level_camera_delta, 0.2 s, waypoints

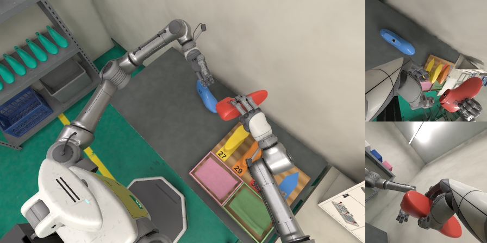R 153 656 339, -39 41 83, -25 -91 33, 45, tips 13 18 134, 25 78 135, 6 80 135, -12 82 131. L 60 689 501, 33 -3 -94, -26 -96 -6, 51, tips 13 -17 134, 25 -84 135, 6 -84 135, -11 -85 131. Base. Camera 978, -7 91 40, 100 7 0

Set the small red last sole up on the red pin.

R512501485493499495485t501521496i499490498m501494498r500498500 L498504510514507497500t501500500i500500500r500500500 B500500500
